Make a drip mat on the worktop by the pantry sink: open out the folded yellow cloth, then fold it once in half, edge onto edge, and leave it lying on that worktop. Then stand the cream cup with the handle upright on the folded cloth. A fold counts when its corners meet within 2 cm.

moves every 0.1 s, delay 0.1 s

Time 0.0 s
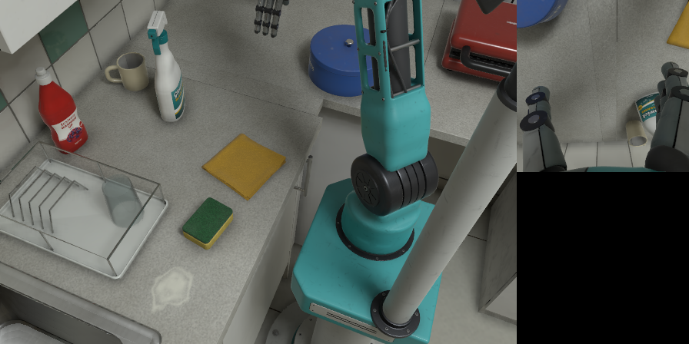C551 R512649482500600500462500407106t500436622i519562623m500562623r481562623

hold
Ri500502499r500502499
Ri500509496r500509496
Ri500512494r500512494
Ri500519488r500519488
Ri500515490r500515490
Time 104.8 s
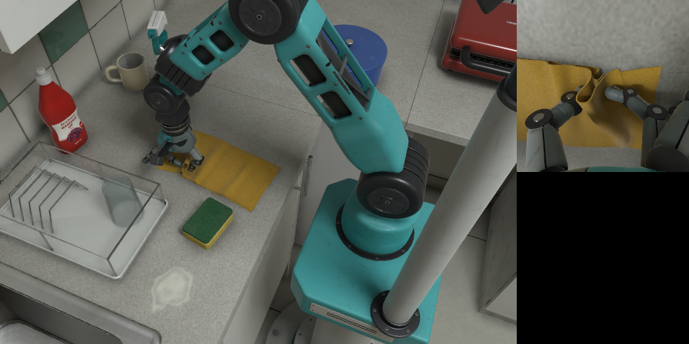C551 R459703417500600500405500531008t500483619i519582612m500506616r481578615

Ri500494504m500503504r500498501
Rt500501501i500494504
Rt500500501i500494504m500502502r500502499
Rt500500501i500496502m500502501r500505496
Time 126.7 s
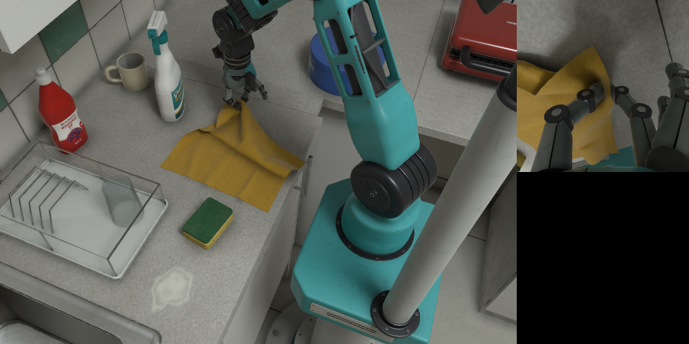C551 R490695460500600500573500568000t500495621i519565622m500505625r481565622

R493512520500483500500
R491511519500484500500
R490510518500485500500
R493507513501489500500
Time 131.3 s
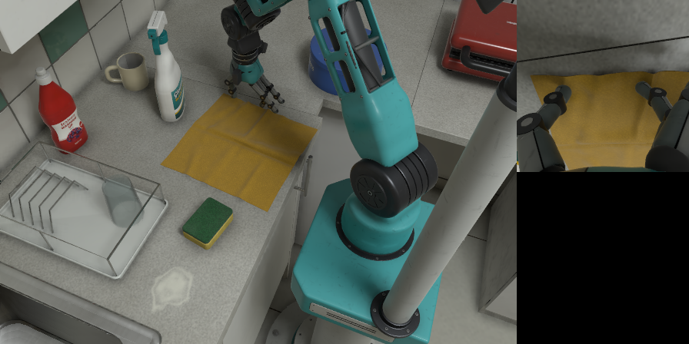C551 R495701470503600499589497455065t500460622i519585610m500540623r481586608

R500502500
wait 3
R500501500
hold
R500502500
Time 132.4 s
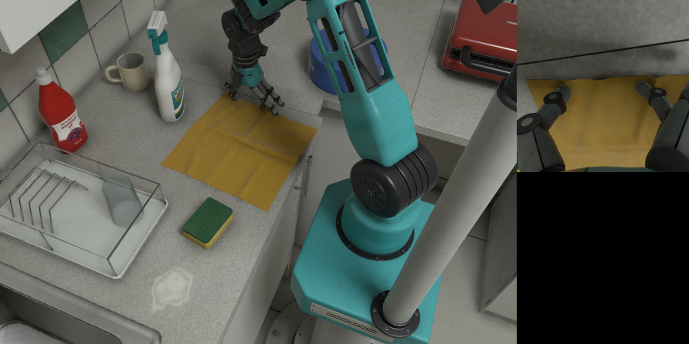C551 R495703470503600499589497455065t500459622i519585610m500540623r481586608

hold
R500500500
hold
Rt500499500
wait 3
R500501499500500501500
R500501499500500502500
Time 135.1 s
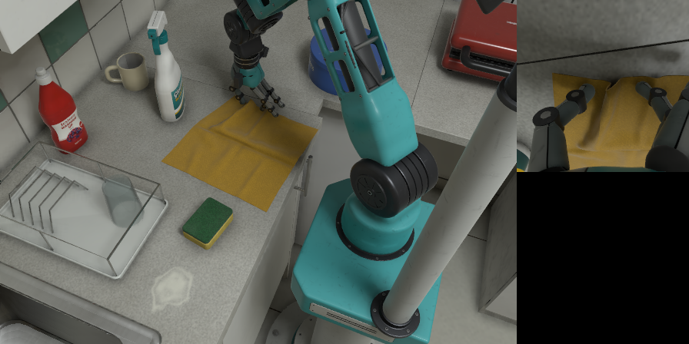C551 R495703470501600499590499455041t500484621i519585610m500540623r481586608

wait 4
Rt500481500
Rt500479501
Rt500479500
Rt500486500
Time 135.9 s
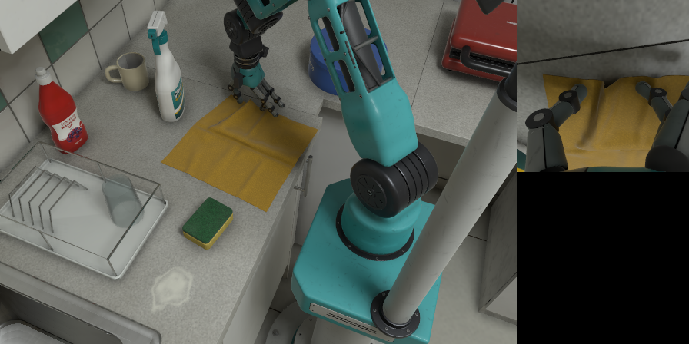C551 R495703470501600499590499455052t500473622i519585610m500540623r481586608

hold
hold
hold
hold
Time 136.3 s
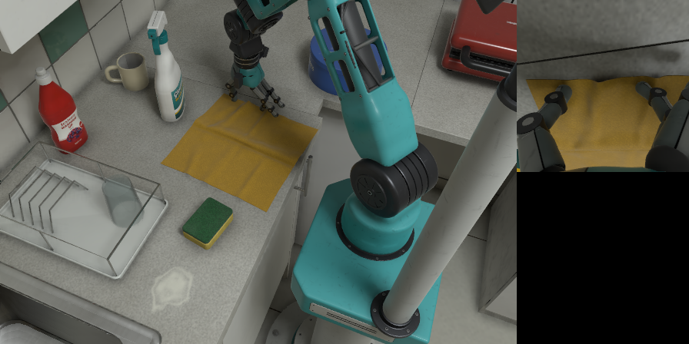C551 R495703470501600499590499455065t500460622i519585610m500540623r481586608

hold
R506494497
R512488493
R519490489501501500500
R523496487
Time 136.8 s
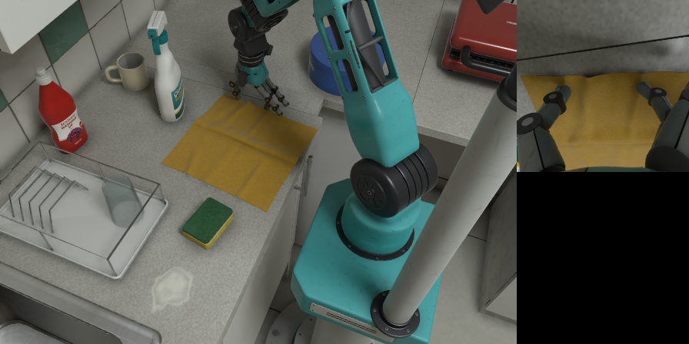C551 R499700468500600499589499455066t500459622i519585610m500540623r481586608

R522500487500501500500
R518503489500502500500
R511507494
R505509497500500499500
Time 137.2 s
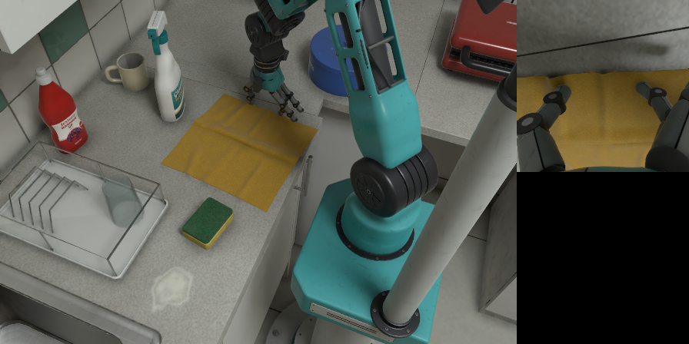C551 R507701463500600500588500453066t500459622i519585610m500540623r481586608

R501506500
hold
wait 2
R499500499
R499501499499500500500
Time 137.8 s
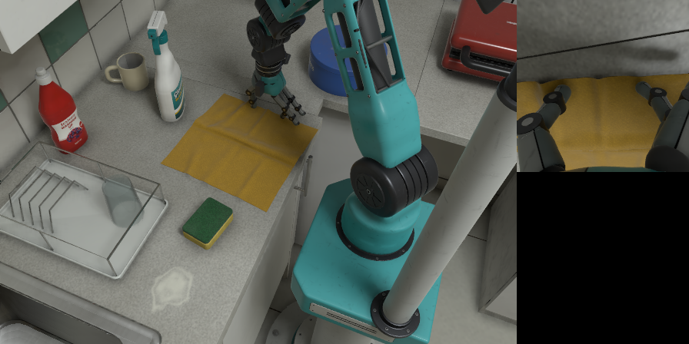C551 R508703463501600500588499453066t500459622i519585610m500540623r481586608

R499501499
R499501500
R499501500
R500502500
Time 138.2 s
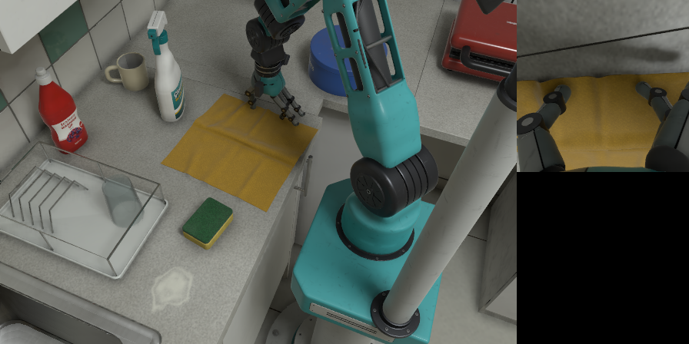C551 R507703462501600499588499453066t500459622i519585610m500540623r481586608

hold
R500500500
hold
hold
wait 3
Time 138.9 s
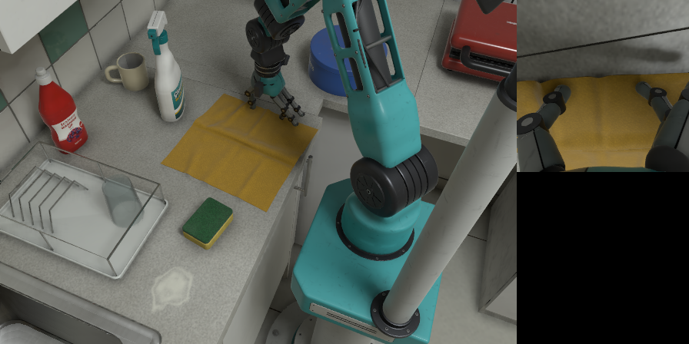C551 R507703462501600499588499453066t500459622i519585610m500540623r481586608

R500501500500501501500
R501501500501501501500
hold
hold
hold
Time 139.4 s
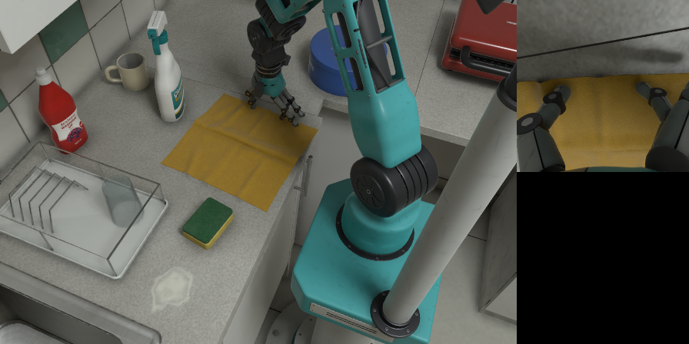C551 R508703463500600500588500453066t500459622i519585610m500540623r481586608

Rt500508500m500492501
Rt500515500m500487501
Rm500487500
Rm500490500
hold
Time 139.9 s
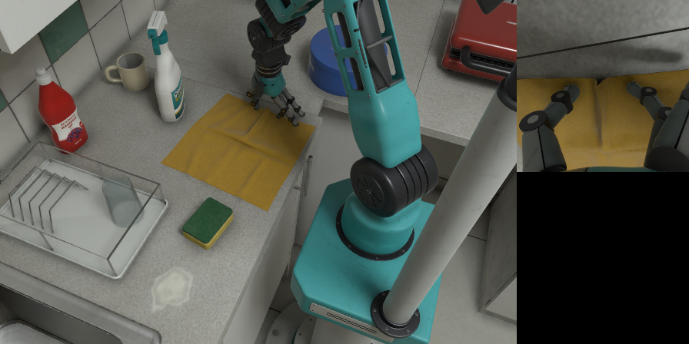C551 R508703463500600500588500453044t500470622i519585610m500529623r481586608

R500501499
hold
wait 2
Rt500516500m500492501
hold
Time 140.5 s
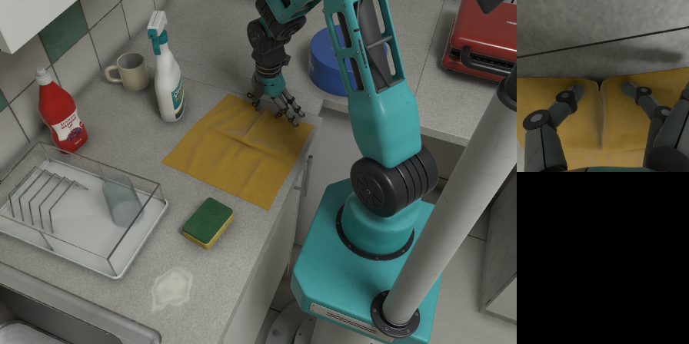C551 R508703462500600500588500453037t500473622i519585610m500525623r481586608

Rm500491500
Rm500490499
Rm500491499
R499501500500500501500
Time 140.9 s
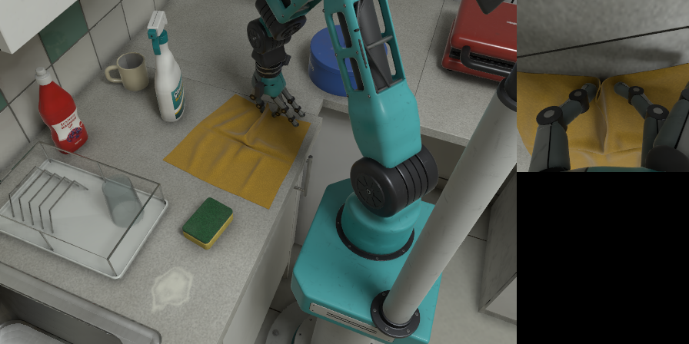C551 R508703462500600500588500453014t500487622i519585610m500516624r481586608

R500501500
hold
hold
hold
Rt500490500m500509500
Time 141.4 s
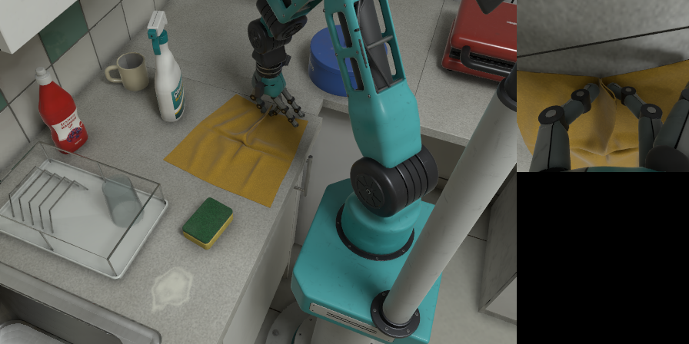C551 R507703462499600500588501453006t500489622i519585610m500510623r481586608

hold
Rm500508500
Rt500495500
hold
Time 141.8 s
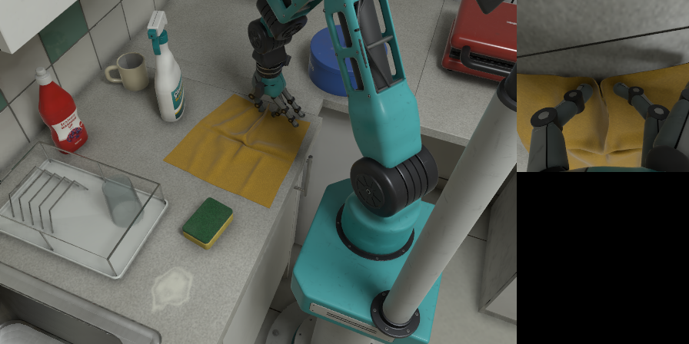C551 R508703462499600500588501453021t500481622i519585610m500517623r481586608

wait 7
Rt500481500m500512501
Rt500478501m500514502
Rt500480500m500514501
Rm500514500
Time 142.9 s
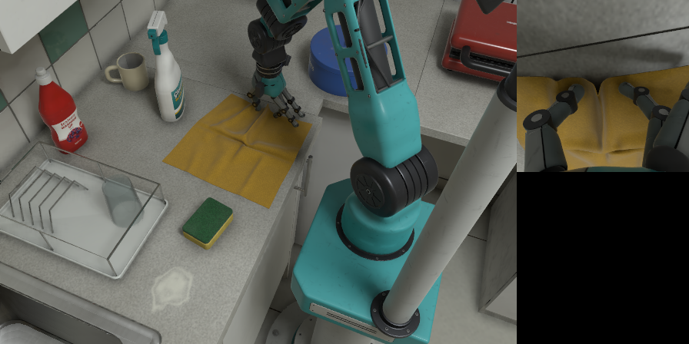C551 R507703462499600500588501453041t500469622i519585610m500525624r481586608

R500501500m500513499
Rm500511499
hold
hold
